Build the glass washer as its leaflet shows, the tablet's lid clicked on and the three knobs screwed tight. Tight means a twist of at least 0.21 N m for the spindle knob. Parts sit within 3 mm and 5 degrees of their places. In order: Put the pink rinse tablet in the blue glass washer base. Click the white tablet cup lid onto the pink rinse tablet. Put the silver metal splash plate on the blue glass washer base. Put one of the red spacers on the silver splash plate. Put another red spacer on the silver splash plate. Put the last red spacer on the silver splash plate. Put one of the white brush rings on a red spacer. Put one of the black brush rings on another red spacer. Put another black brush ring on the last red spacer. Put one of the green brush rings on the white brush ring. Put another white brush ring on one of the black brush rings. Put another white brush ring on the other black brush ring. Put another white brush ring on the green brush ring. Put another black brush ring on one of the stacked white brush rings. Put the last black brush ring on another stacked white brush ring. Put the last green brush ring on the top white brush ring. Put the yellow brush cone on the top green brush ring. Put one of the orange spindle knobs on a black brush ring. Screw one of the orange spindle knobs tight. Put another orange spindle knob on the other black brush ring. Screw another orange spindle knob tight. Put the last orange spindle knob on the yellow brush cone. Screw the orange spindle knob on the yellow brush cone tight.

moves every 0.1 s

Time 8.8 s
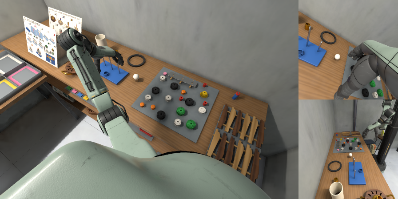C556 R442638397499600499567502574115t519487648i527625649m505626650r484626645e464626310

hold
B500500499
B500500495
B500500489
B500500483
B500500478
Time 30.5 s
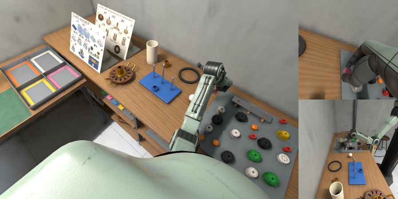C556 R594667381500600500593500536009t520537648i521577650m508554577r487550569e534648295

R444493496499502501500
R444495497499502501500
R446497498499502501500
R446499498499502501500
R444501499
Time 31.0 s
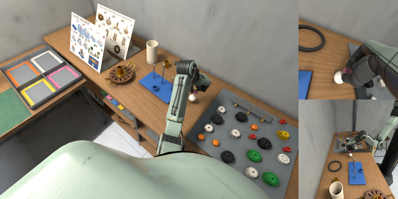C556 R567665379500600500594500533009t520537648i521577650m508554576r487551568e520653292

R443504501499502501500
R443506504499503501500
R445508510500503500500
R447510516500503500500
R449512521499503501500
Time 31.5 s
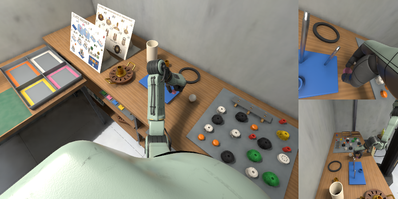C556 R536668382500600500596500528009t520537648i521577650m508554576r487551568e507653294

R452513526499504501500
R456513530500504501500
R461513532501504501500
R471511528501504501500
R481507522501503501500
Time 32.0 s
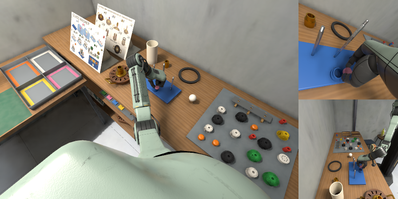C556 R511676397500600499598501521009t520537648i521577650m508554576r487551568e496643306

R491503512
hold
Rt501510497i501490497r500501500
R501500500500500500500t501506499i500494499
R500500500t501504499i500495499r500500501
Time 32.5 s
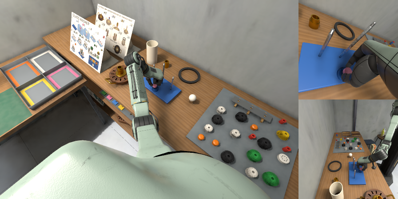C556 R508677401499600499598501519010t520537648i521577650m508554576r487552567e495641309

Rm500499501
Rm500499502r500499502
R502501500
R503503500
R503505500
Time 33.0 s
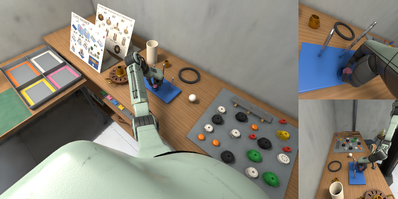C556 R508678401499600499598501519010t520536648i520578650m508553578r487551570e495641309

R502507500
R500507500
R499506500t500504499i500496499
R499504500t500501500i500499500
Rt500499500i500501500
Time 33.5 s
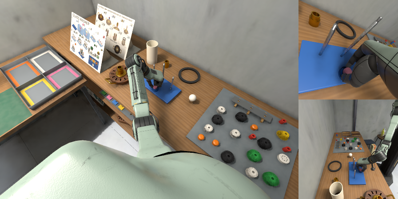C556 R509681401499600499598501519010t520536649i520578650m508553578r487551570e495641308

hold
Rt500499500i500501500
Rt500499500i500501500
Rt500497500i499504500
Rt500493500i499508500m500500502r500499503
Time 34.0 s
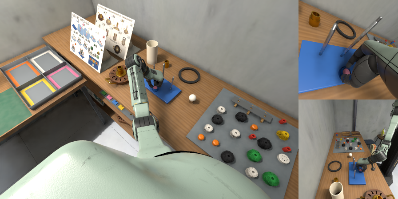C556 R508681401499600499598501519013t520534649i520579650m508553578r487551570e495641308

Rt500493500i499509500m500498505r500499506
Rm500497506r500499507
Ri500501500m500500507r500499506
Ri500498500m500501506r500499504
Rm500500503
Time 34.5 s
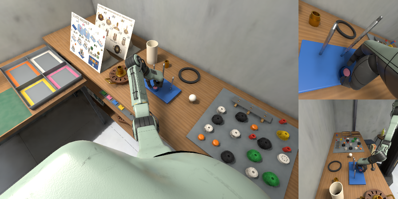C556 R508681401499600499598501519023t520527649i520587650m508552587r487549578e495641308

Rm500500503
Rm500501502r500500501
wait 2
R501488498
R504478494t500499500i500501500
R515481483501499500500
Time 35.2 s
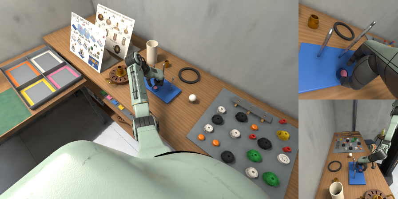C556 R509676400499600500598501519023t520527649i520586650m508552589r487548580e496642308

R526489472t500498500
R532495464501498501500t500498500i500501500
R536498460502498501500
R538500459502498500500t500498500i500502500
R538499460501498500500t500499500i500501500
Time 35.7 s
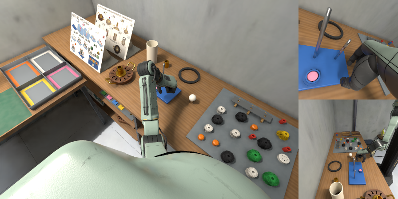C556 R527672381498600504597501522027t519525649i520588650m508553590r487548580e505655291

R539499460501499500500t500497500i500502500
R540500460501499500500t500499500i500501499
R541501462501498500500t500497500i499502499
R543500465501499500500t500499500
R544498466501499500500t500498500i500502500
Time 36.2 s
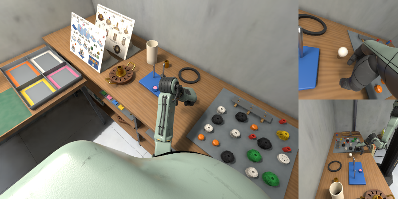C556 R547672362497600507597502525030t519522649i520590650m508553590r487548580e513663272

R545497465502499500500t500498500i500502500
R546496466502499500500
R547495467501500500500t500498500i500502500
R548497468501500500500
R548499470502499500500t500498500
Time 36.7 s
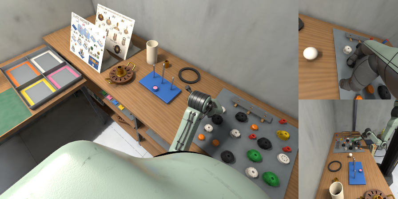C556 R576670342495599510596502527034t519520649i520593649m508553590r487548580e519665261

R548499472502500500500
R549499474502500500500i500502500
R548500473
R547501472502500499500t501499500
R548502471502500499500
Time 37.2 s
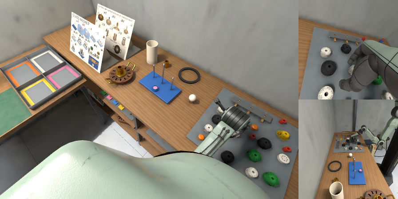C556 R603670327493599514596502529036t519518649i520595649m508553590r487548580e527664258

R548502470502500500500t500498500i500501500
R549503470502500500500
R549505470502500500500
R546505470502500500500
R545503470
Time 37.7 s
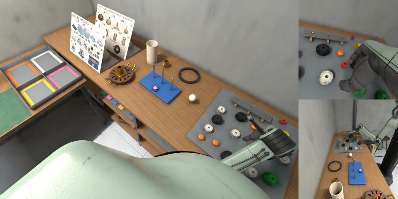C556 R630672310492598518595503530038t519516649i520596649m508553590r487548580e540662255

R544502470501500499500
R545502470502499499500
R545503470502499500500
R544504471502500500500
R543507469502500500500
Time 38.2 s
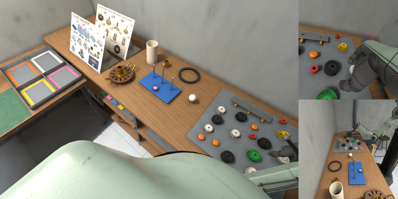C556 R656674294490597521595502532039t519516649i520596649m508553590r487548580e556655251

R541509467502500500500
R535506472
R526503481501500499500
R514501491
hold
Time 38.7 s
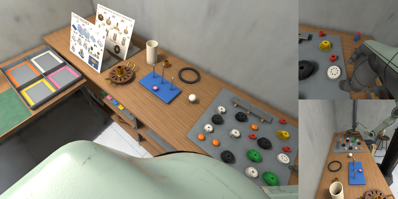C556 R672676281490596524595502533039t519516649i520596649m508553590r487548580e568648246

hold
hold
hold
hold
R497511511
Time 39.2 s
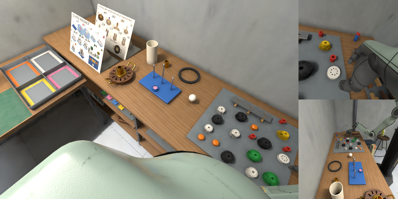C556 R672676281490597524595501532039t519516649i520596649m508553590r487548580e568648246

R493521520t500502500i500498500
R493523521t500504500i500497500
R495520516t501507500i501493500m500500497r500500497
R497514509t500502500i500498500m499500500r500500501
R499507503t500504500i500497500m500500501r500500501
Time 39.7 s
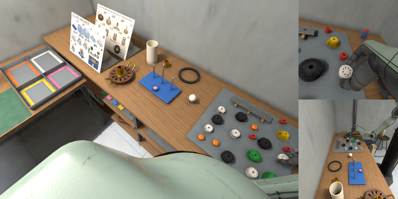C556 R669687290490597524595502532031t520521649i520590650m508553588r487548578e564651249

Rt500503500i500496500
Ri500496500
Rt500504500i500497500
Rt500505500i500497500
hold
Rt500506500i500497501
Rt500503499i500499500
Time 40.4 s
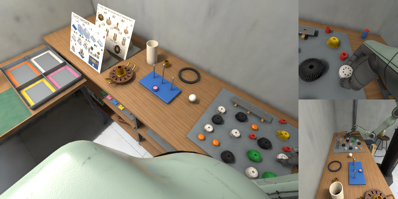C556 R670687290490597524595502532027t520523649i520586650m508553590r487548580e564651249

Rt500508499i500495499m500500498r500500498
Rt501513498i501490498m500499496r500500496
Rt501514498i501489498
R500500501t500515498i501489498m500500496r500500496
R500490501i501489498m500500496r500500497
R497479502m500500496r500500497
